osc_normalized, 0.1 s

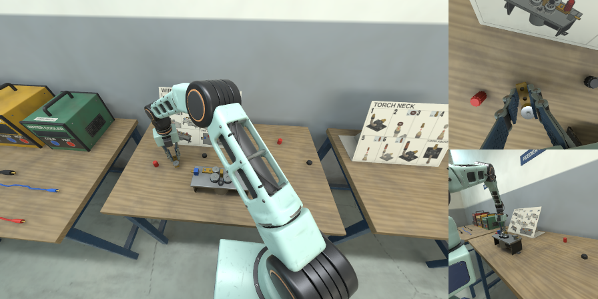R 474 442 41, 0 0 -100, 45 -89 0, 22. Base. Camera -3 143 692, 64 6 -76, 10 -100 0

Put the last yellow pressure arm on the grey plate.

[-0.010, -0.019, 0.146, 0.003, -0.004, -0.027, 0.99, 0.000, 0.000, 0.000]
